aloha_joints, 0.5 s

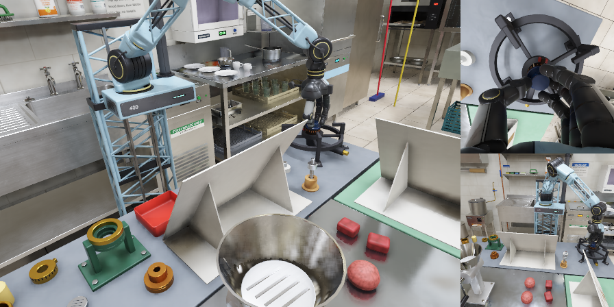R joints -16 48 35 89 -28 50 -49, 638 481 126, -1 7 -100, -31 95 7, 31, tips 0 -22 175, 30 13 175, 0 32 180, -30 13 175. Torso joints 581. Camera 1333 -410 587, -72 50 -48, 59 80 -5
[-0.273, 0.835, 0.607, 1.556, -0.496, 0.871, -0.856, 0.20, 0.000, -0.022, 0.175, 0.030, 0.013, 0.175, 0.000, 0.032, 0.180, -0.030, 0.013, 0.175, 0.581]

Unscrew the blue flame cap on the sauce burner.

[-0.176, 0.955, 0.819, 1.474, -0.674, 1.046, -1.671, 0.11, 0.000, -0.009, 0.171, 0.030, 0.013, 0.175, 0.000, 0.011, 0.174, -0.030, 0.014, 0.176, 0.579]
